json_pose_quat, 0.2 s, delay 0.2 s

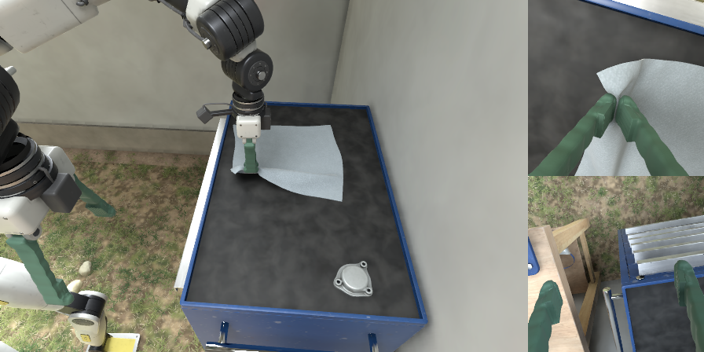R 432 -15 198, 0 0 -100, 0 100 0, 124. L 642 296 71, 0 -5 -100, -9 99 -5, 2. Camera 711 -217 599, -5 67 -74, 100 7 0
{"right": {"position": [0.432, -0.015, 0.198], "rotation": [0.000, -0.001, -1.000, -0.001], "gripper": 0.124}, "left": {"position": [0.642, 0.296, 0.071], "rotation": [0.001, -0.048, 0.999, -0.025], "gripper": 0.002}}

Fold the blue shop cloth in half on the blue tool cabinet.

{"right": {"position": [0.433, -0.015, 0.197], "rotation": [0.001, -0.001, -1.000, -0.001]}, "left": {"position": [0.643, 0.296, 0.070], "rotation": [-0.001, -0.048, 0.999, -0.022]}}
